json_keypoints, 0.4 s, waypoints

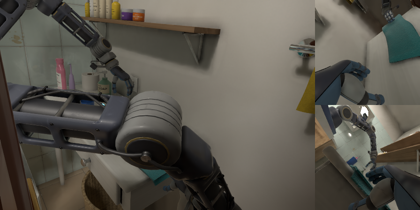R 629 -262 753, 3 79 -62, 2 62 79, 68, tips 13 -1 105, 18 79 106, 3 79 105, -11 79 102. L 727 147 892, 3 -1 -100, -53 84 -3, 55, tips 13 -5 104, 17 -73 105, 4 -73 105, -10 -74 103. Camera 259 -616 1200, 63 68 -38, 76 -65 8
{"right": {"points": [625.4, -356.9, 827.4, 627.9, -289.6, 718.7, 629.9, -235.3, 788.2], "thumb": [12.7, -1.4, 104.8], "index": [17.8, 79.5, 105.6], "middle": [3.0, 79.3, 105.4], "ring": [-10.5, 79.1, 101.8]}, "left": {"points": [723.1, 148.4, 1012.1, 706.6, 178.8, 891.1, 747.0, 115.1, 893.2], "thumb": [12.7, -5.2, 104.4], "index": [17.4, -73.1, 105.1], "middle": [3.6, -73.4, 105.4], "ring": [-10.3, -73.6, 102.6]}}

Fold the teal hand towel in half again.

{"right": {"points": [625.5, -345.2, 829.7, 628.0, -274.1, 726.0, 629.7, -227.6, 785.3], "thumb": [12.8, 4.9, 104.7], "index": [17.8, 73.2, 105.5], "middle": [3.0, 71.1, 105.5], "ring": [-10.5, 69.6, 101.8]}, "left": {"points": [723.0, 148.3, 1012.1, 706.6, 178.7, 891.2, 746.9, 115.1, 893.2], "thumb": [12.7, -5.0, 104.2], "index": [17.3, -72.8, 105.1], "middle": [3.9, -73.2, 105.0], "ring": [-10.3, -73.8, 102.6]}}
